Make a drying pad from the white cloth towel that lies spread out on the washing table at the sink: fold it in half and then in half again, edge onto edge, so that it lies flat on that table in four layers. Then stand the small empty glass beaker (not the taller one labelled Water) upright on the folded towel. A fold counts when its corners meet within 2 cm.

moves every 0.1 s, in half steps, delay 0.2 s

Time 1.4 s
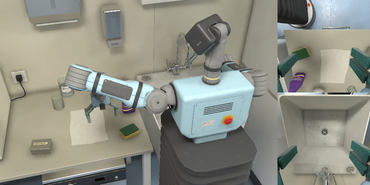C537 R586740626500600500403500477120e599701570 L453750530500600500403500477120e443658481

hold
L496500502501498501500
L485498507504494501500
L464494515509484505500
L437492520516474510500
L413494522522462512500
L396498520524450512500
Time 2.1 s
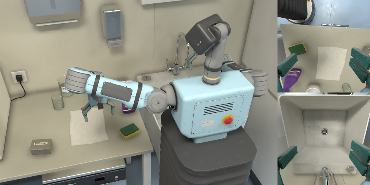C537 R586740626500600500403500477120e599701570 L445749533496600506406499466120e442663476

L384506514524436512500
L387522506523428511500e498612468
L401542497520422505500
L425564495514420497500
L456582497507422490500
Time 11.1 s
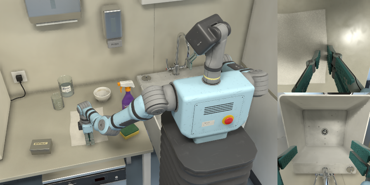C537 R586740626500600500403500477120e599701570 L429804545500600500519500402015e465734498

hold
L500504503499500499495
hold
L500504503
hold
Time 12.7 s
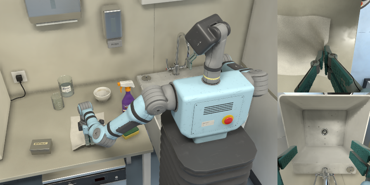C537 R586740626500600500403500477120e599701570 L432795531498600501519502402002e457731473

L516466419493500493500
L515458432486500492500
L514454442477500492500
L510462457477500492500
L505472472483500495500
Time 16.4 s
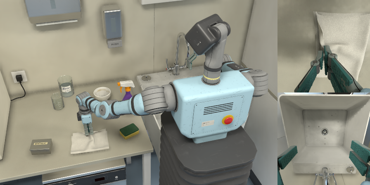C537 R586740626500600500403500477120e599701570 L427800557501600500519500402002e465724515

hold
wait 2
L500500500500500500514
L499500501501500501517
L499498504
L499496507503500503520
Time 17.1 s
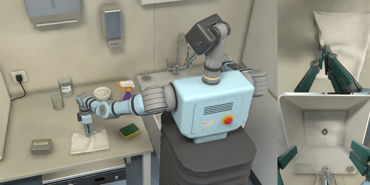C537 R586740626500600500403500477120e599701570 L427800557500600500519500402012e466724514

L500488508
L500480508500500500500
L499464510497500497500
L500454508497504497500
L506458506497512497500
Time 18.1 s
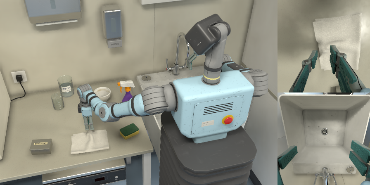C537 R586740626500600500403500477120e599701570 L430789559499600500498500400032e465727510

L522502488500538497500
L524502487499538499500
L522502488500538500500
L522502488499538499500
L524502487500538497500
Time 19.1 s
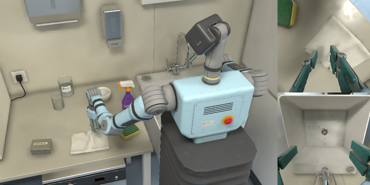C537 R586740626500600500403500477120e599701570 L442790553500600500433500426032e468736499

L524500490501538499500
L522502488500538497500
L522502488499538499500
L522502488499538499500
L522500488499536499500
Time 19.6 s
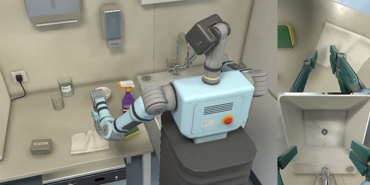C537 R586740626500600500403500477120e599701570 L448790550500600500411500454032e469739494

L521500490499534499500
L517500491500526500500
L511502494500518500500
L506502497
L503500500499502499500
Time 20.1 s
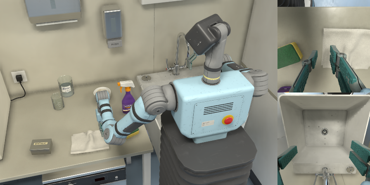C537 R586740626500600500403500477120e599701570 L453790547499600500402499480032e471741491

hold
hold
L496512502501502501500
L493524502500504503500
L492536503500506506500
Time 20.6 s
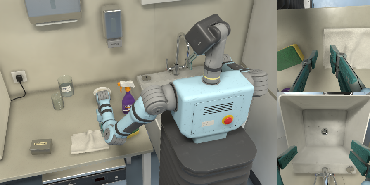C537 R586740626500600500403500477120e599701570 L453791548500600500402500481032e471741491

L489542506500506508500
L493540504500504506500
L497530503500502503500
L500522500
L500516500
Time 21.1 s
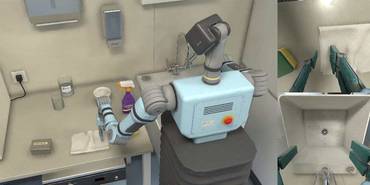C537 R586740626500600500403500477120e599701570 L451801549496600499401496485032e475743493

hold
hold
hold
hold
L500502500
L500506500
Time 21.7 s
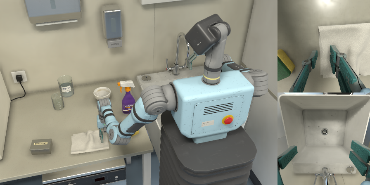C537 R586740626500600500403500477120e599701570 L451803549496600499401495485032e476744493

L500506500
L501506499
L501504499
L501506499
hold
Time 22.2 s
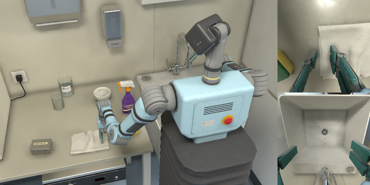C537 R586740626500600500403500477120e599701570 L451804549495600499401495485032e476744493

L500506500500500500494
L499506499
L496506499500500500490
L496506499
L496506499500500500490
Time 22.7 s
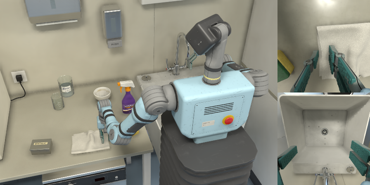C537 R586740626500600500403500477120e599701570 L450804549495600500401495485020e476744493

L496506499500500500490
L499506499499500499495
L499506499
L497506500
L496506499
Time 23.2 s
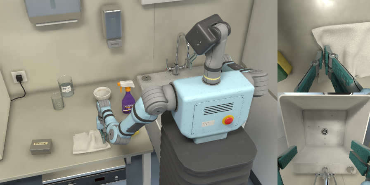C537 R586740626500600500403500477120e599701570 L450804548495600499401495485004e476744494

L496506499
L496506499
hold
hold
hold
L496494499
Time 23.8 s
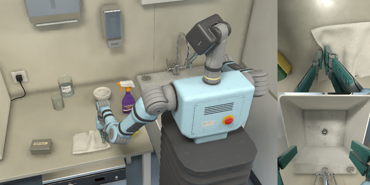C537 R586740626500600500403500477120e599701570 L449804548495600499401495485004e475743494

L491486497
L486472498500500500495
L484462496
L486462498
L491474497
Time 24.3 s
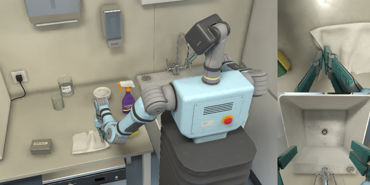C537 R586740626500600500403500477120e599701570 L447799548495600499401495485003e472742492

L496486499
hold
hold
L500500500
hold
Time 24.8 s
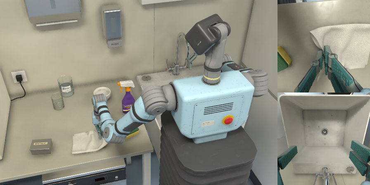C537 R586740626500600500403500477120e599701570 L445795548495600499401495485003e470741492

L497496497
L491488495501500499500
L480478492501502496500
L466470487501502493500
L454468484501504493500
L447474486501508496500
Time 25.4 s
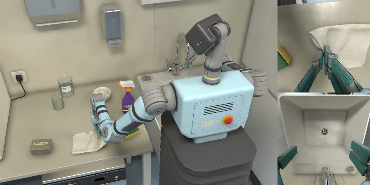C537 R586740626500600500403500477120e599701570 L442792546497600500401497486003e466737491

L440484487499510499500
L438494490499508501500
L438506493500506503500
L440520493
L446528493
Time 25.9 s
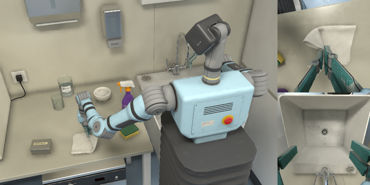C537 R586740626500600500403500477120e599701570 L427788543501600500400501493003e459729493

L452534493
L462534494
L472532495502500507500
L479526499503500508500
L486516500503500508500
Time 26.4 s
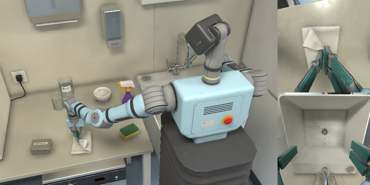C537 R586740626500600500403500477120e599701570 L415796541501600500400501493003e458724503

L493510499
hold
L500500500501500501500
L500500500
hold
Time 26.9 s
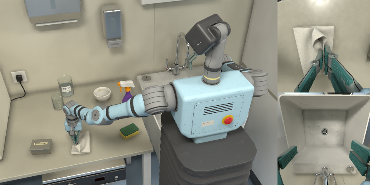C537 R586740626500600500403500477120e599701570 L412799541497600502400497493003e458724503

L500500500500500500514
L500498500500500500505
L497498500500500500512
L496498499
L493496499500500500521
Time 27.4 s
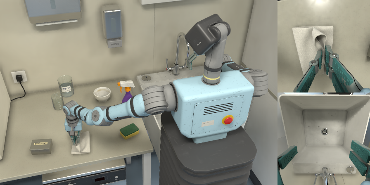C537 R586740626500600500403500477120e599701570 L412799541497600502400497493006e458724503

L491492497
L490480499
L490466499
L491452497500500500508
L491440497
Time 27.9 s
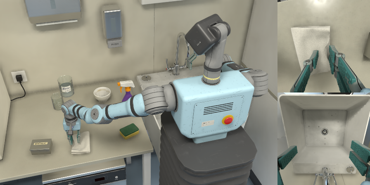C537 R586740626500600500403500477120e599701570 L409796541497600503400497493027e456722503

L490440496500502500506
L493454499
L497472497500500497500
hold
L500498500
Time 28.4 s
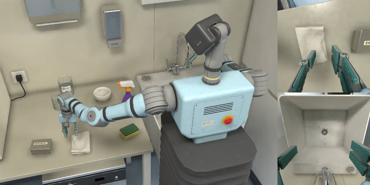C537 R586740626500600500403500477120e599701570 L407783540496600503400496494040e453720498

hold
hold
R501500499
R501504499 L500498500
R500510500e500510500 Le497510497
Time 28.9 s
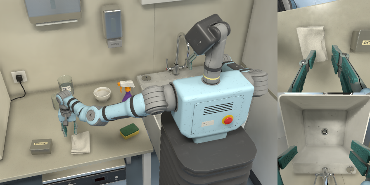C537 R586740626500600500403500477120e599701570 L407782540497600503400497494040e453720498

R500516500e500516500 L500498500e496516493
R500522500e500524500 Le496522493
R500522500e500526500 Le494520494
R501530499e500532500 Le494524494
R500534500e500534500 Le493526493
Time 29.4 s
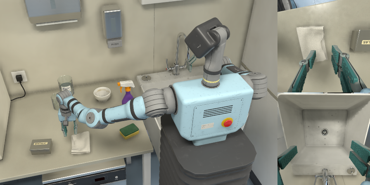C537 R586745626500600500403500477120e599706570 L407782540497600503400497494040e452724497

R500536500e500536500 L501498499e491528495
R500538500e500540500 Le491530497
R500542500e500544500 Le493528499
R500544500e500544500 Le492528500
R501544499e500544500 Le493528502
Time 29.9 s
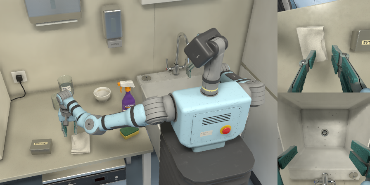C537 R586756626500600500403500477120e599717570 L407782540496600503400497494040e450731495

R501542499e500544500 Le493526504
R501542501e500542500 Le494526506
R501538501e500540500 Le494526506
R500536500e500540500 Le496526507
R500532500e500536500 L500500500e496522507
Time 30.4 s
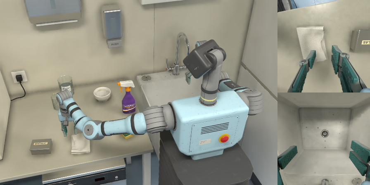C537 R586767626500600500403500477120e599728570 L407782540497600503400497494040e448739495

R500528500e500530500 Le497518506
R501524499e500524500 Le497514506
R501522499e500522500 L501502499e500512506
R500516500e500514500 Le499508504
R500508500 L500502500
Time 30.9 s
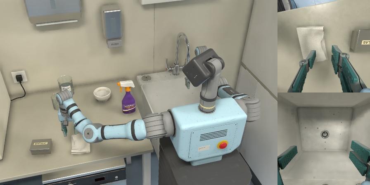C537 R586774626500600500403500477120e599736570 L407782540497600503400497494040e447744496

hold
hold
hold
L504508507500496500512
L509516517499494499536
L513524527499490499500
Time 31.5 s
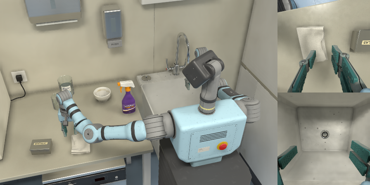C537 R586775626500600500403500477120e599737570 L407782541497600503400497493042e447744497

L516530532499488499540
L516534535499486499526
L516534535499486499528
L516536535499488499500
L515536534499490499500
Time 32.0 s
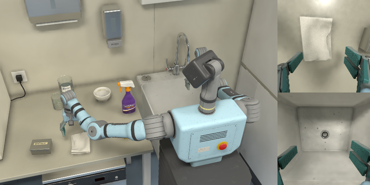C537 R586775626500600500403500477120e599737570 L411791549499600500402499481107e452747506

L514538532
L512540528
L506538520
L503534511
L502530504501498501500
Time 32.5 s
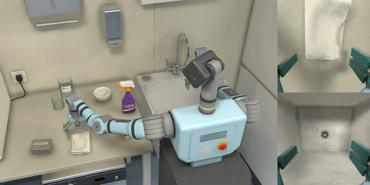C537 R586776626500600500403500477120e599737570 L415801557501600499403501477120e456747514

L501530501
L499524501
L499516501
L500508500
hold
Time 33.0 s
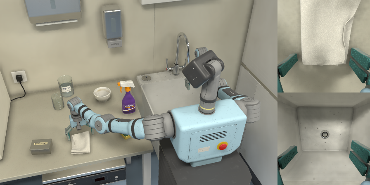C537 R586775626500600500403500477120e599737570 L415808557501600500403500476120e458747516

L499500499
hold
hold
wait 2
L500502500
hold
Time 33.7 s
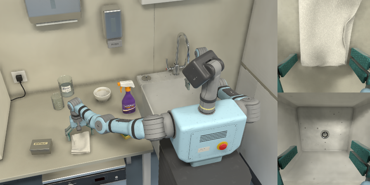C537 R586775626500600500403500477120e599737570 L415808557500600500403500476120e458747516

L501502499
L501502499
hold
L504502501
L509502503
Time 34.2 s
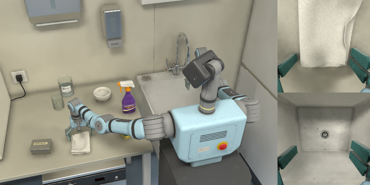C537 R586775626500600500403500477120e599737570 L415809557500600500403500476120e458748515

L511502503
L511502503
L511502503
L510502501
L509502503
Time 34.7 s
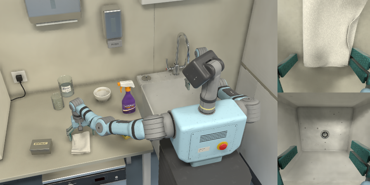C537 R586775626500600500403500477120e599737570 L417809558500600500403500476120e458750514

L509502503
L507502501
hold
L503502500
L503502500500500500500
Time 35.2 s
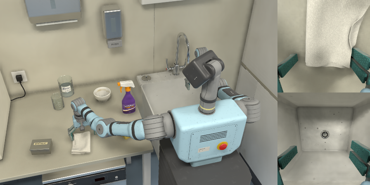C537 R586775626500600500403500477120e599737570 L418809558500600500403500476120e459752514

hold
hold
hold
L499500499
L496500499
L493498499
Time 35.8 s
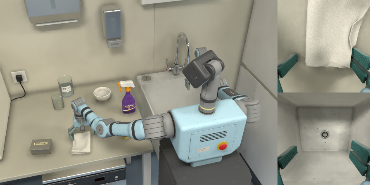C537 R586776626500600500403500477120e599737570 L419809558500600500403500476120e459752513

L491498497
L493498499
L493498499
hold
hold
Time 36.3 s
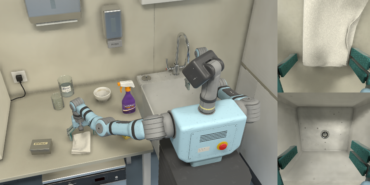C537 R586776626500600500403500477120e599737570 L417809558500600500403500476120e458750514

hold
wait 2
L500502500
L503502500
L507502501
L509502503
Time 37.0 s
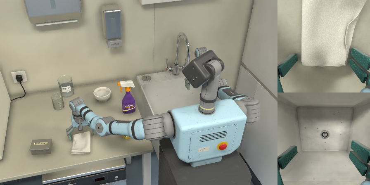C537 R586776626500600500403500477120e599737570 L416809558500600500403500476120e458750514

L511502503
L511502503
L511502503
L511502503
L511502503
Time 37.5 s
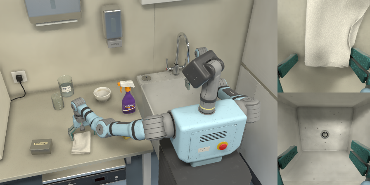C537 R586776626500600500403500477120e599737570 L419809558500600500403500476120e459753513

L509502503
hold
L503502500
hold
hold
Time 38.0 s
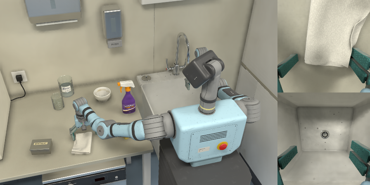C537 R586775626500600500403500477120e599737570 L421809559499600500403499476120e460754513

L497500500
L493498499
L490498496
L490498496
L493498499
hold
